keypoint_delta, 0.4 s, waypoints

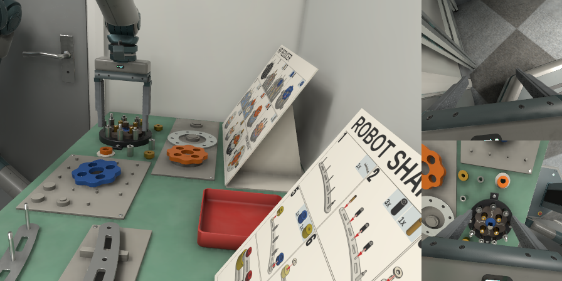R -202 318 936, 0 100 0, -100 0 5, 104. L -389 920 1063, 44 89 -12, -25 -1 -97, 128. Camera 1218, 3 35 94, 100 -8 0

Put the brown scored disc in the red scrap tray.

R499519499 L500500500500500500500500500
